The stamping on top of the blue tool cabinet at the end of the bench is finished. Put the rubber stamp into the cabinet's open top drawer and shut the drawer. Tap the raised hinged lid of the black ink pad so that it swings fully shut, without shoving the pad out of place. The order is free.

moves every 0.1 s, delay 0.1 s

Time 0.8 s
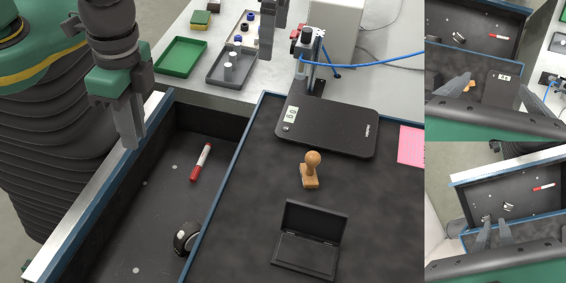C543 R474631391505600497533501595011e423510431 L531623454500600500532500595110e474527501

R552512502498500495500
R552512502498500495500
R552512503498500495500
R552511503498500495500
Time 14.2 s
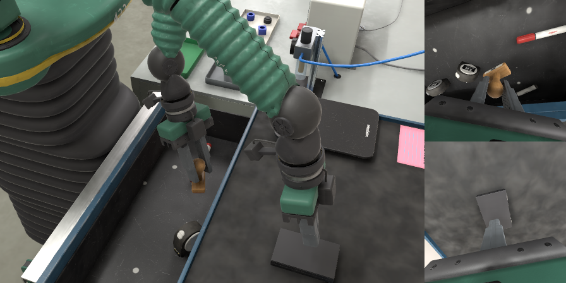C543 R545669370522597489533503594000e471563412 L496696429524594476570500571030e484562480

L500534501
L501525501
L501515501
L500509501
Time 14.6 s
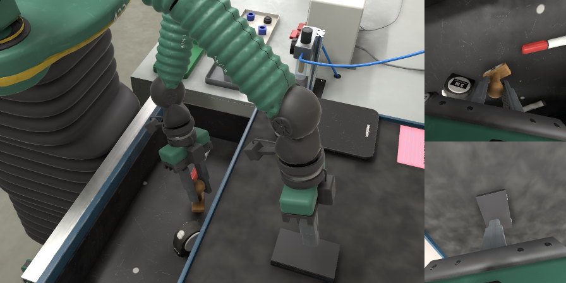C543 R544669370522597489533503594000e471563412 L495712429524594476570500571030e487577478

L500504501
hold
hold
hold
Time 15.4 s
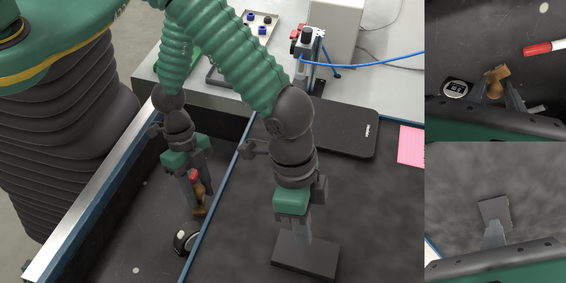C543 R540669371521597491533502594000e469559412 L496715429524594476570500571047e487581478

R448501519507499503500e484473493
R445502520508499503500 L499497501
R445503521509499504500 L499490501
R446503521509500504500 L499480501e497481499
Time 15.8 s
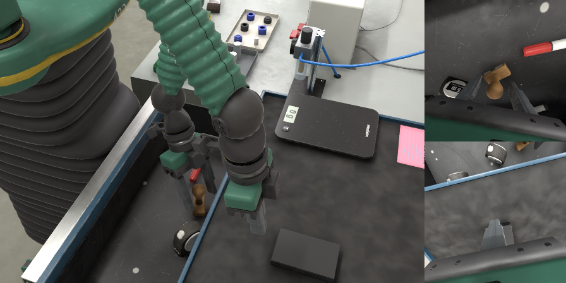C543 R520671378518598500532494595000e462547408 L495715429524594476570500571062e487580478

R446502520509500504500 L500466501e495468500
R445503520509499504500 L499456501
R444503520509499504500 L499449502
R444502520508499504500 L500446502
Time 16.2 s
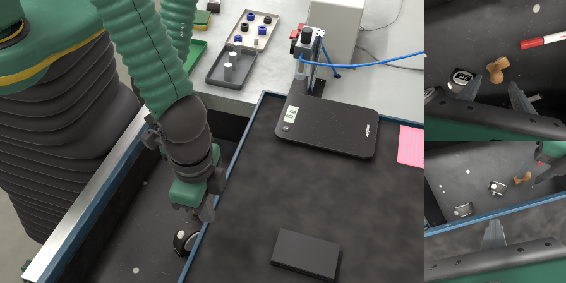C543 R497673386513598513532484593000e452540402 L495703429524594475570501571062e486568479

R445501520508499504500 L501445504
R446502521509499504500 L501445507500500500540
R446502521509499504500 L502447515500500500540
R445502520509499504500 L504451523501499500540
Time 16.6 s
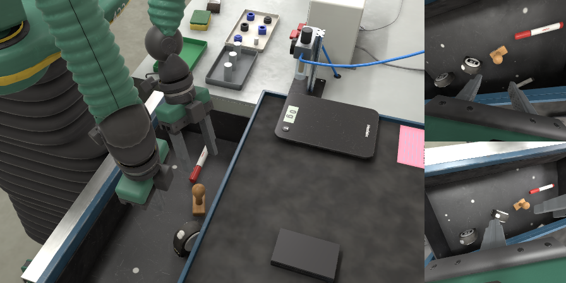C543 R474674394507597524532475591000e442536395 L496680430525594475571501571064e481547485

R446501520508499504500 L505458532501499500531
R446502520508500504500 L507465538
R446503520508500504500 L506475536
R448504520508499504500 L505483528
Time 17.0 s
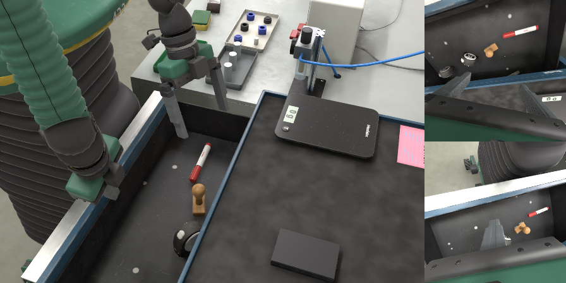C543 R451675402502593536532465588000e432536388 L498661441525594475570500571110e475529497

R451509518507499504500 L503492516
R455515516507499503500
R463523513506499503500
R473530510504499502500
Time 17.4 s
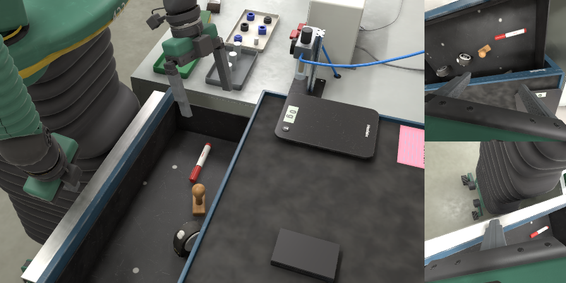C543 R430680409498589546533457584000e424541380 L499657449525594475570500571110e473525503

R482534506
R490534504501500501500
R495527503
R498518502
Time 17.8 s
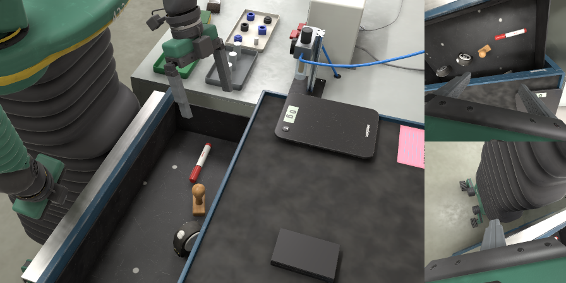C543 R421694412496586550534454582000e422557371 L499657448525594476570500571110e474525503

R499509501
L499498502
hold
hold
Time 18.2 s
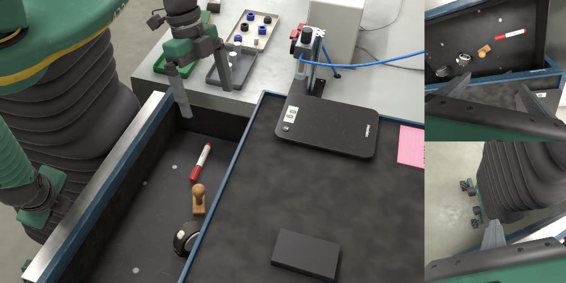C543 R421700412495586550534454582000e422563369 L500657449525594476570500572110e473525503

R504498500
R508498498
R515499495499500499500e513498505
R522499492497500499500e515497506
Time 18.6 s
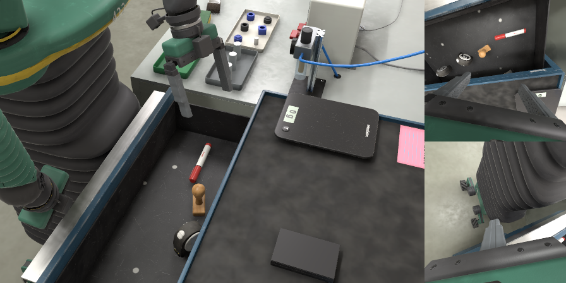C543 R422700411495587550534454582000e423563370 L499657449525594476570500571110e473525503

R531499489495501498500e514495506
R541499485493501496500e515493508
R547499483491501495500
R550499481489501494500
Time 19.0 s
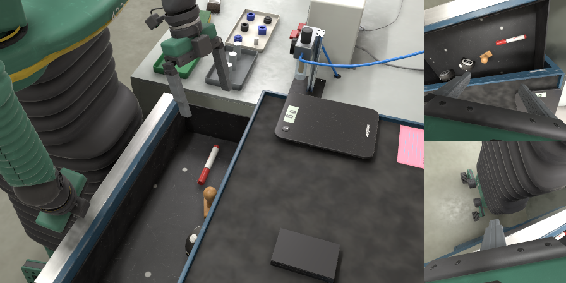C543 R434700407499589545534458584000e429561373 L499657449525594476570500571110e473525503

R552499481488501493500
R551498481488500493500
R551498481488501493500
R550498481488501494500
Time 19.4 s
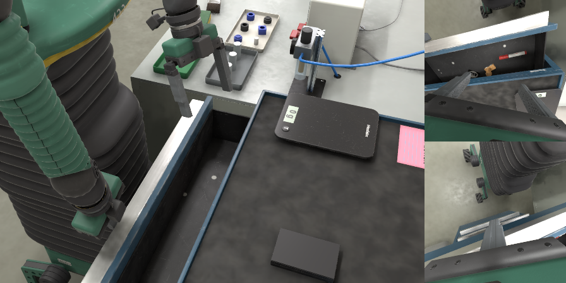C543 R455701399507595530532469590000e436558377 L499657449525594476570500572110e473525503

R548499481489501494500
R546499482490501494500
R540498484492501495500
R533498487494501497500
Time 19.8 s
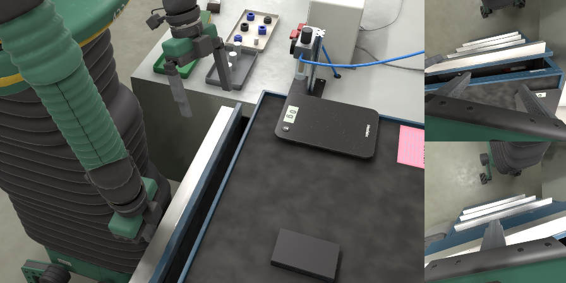C543 R474701392516598515531481593000e444558382 L499657449525594476570500572110e473525503

R524498490496501498500
R518498493
R512497496
R507497498
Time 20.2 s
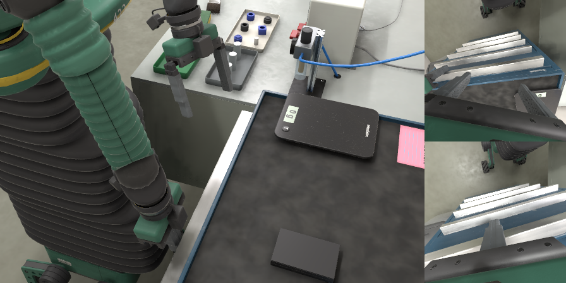C543 R486701387519598509532485594000e450559386 L500657449525594476570500572110e473525503

hold
R506497498
hold
hold
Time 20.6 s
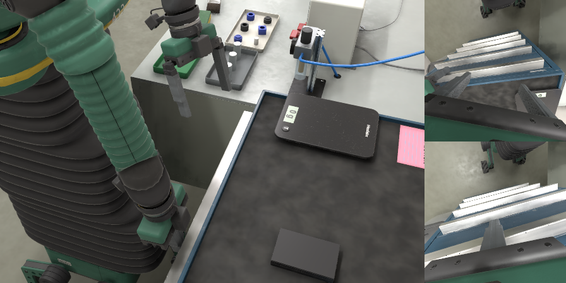C543 R486701387518598510532485594000e451559387 L499657449525594476570500571110e473525503

R499493500
R493487503
R483479507
R475472510500500499540
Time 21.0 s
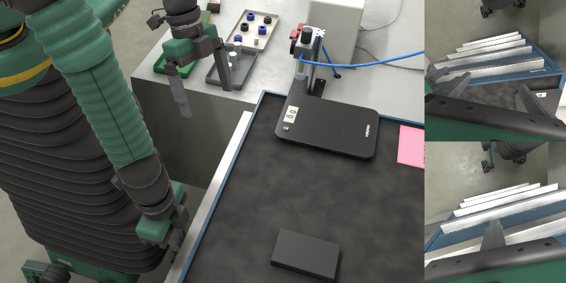C543 R485699387519598509532485594000e450557387 L500657448525594476570500572110e473525503

R475465510500500499540
R479460508500500500540
R485457506501499501540
R490457505501500501540
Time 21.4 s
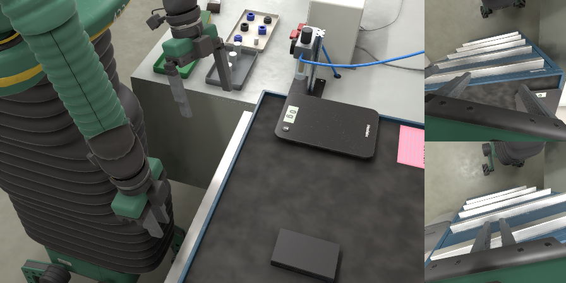C543 R476685390520598508532486594028e441543388 L499657449525594476570500572110e473525503

R492464504501500500540
R494474504500500500540
R496486503500500500539
L499499501
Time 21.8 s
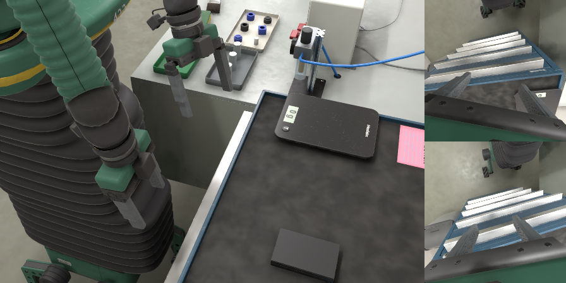C543 R473670391520598509531485594086e434530396 L500657449525594476570500572110e473525503

hold
hold
hold
R499498502
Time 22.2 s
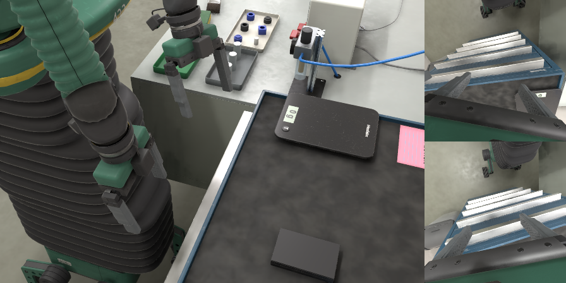C543 R472670391520598509532485594110e434529397 L500657448525594476570500572110e473525503

hold
hold
hold
hold
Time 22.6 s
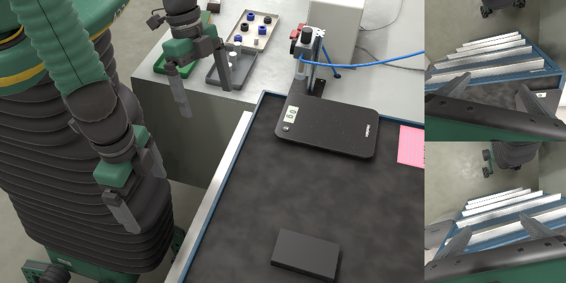C543 R472669391520598509532485594110e434529397 L499657449525594476570500572110e473525503

hold
hold
hold
hold
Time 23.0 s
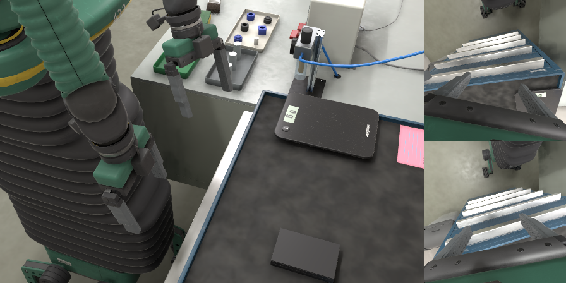C543 R472669391520598509532485594110e434529397 L500657449525594476570500572110e473525503

hold
hold
hold
hold
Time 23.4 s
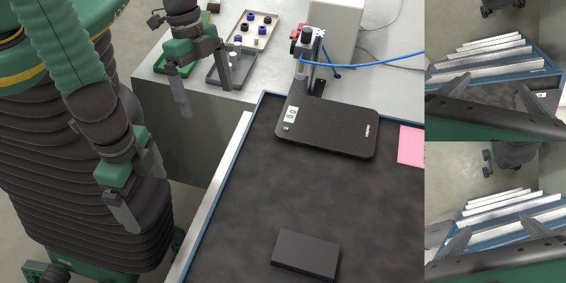C543 R472669391520598509532485594110e434529397 L500657449525594476570500572110e473525503

done
